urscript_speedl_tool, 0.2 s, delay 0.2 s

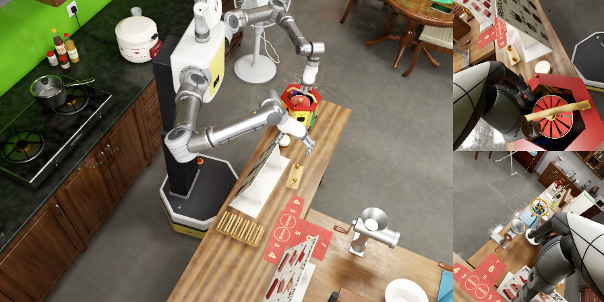R 264 1255 977, 0 100 0, 95 0 -30, 104, tips 9 -10 133, 25 112 135, 6 113 135, -11 113 131. L 440 1624 1657, 6 96 27, 23 -28 93, 37, tips 14 -24 134, 26 -77 135, 6 -77 135, -11 -44 71. Base. Camera 1898, 1 80 60, 100 -1 0

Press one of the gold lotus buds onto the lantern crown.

speedl(in_tool([-0.004, 0.003, 0.002, 0.00, 0.00, 0.00]), a=5) # right
rq_move(0) # right
set_thumb([0.000, 0.000, 0.000]) # right
set_index([0.000, 0.000, 0.000]) # right
set_middle([0.000, 0.000, 0.000]) # right
set_ring([0.000, 0.000, 0.000]) # right
speedl(in_tool([-0.048, -0.236, -0.025, 0.17, -0.02, 0.18]), a=5) # left
rq_move(165) # left
set_thumb([0.000, 0.000, 0.000]) # left
set_index([0.000, 0.000, 0.000]) # left
set_middle([0.000, 0.000, 0.000]) # left
set_ring([0.000, 0.000, 0.000]) # left
set_base([0.000, 0.000, 0.00])
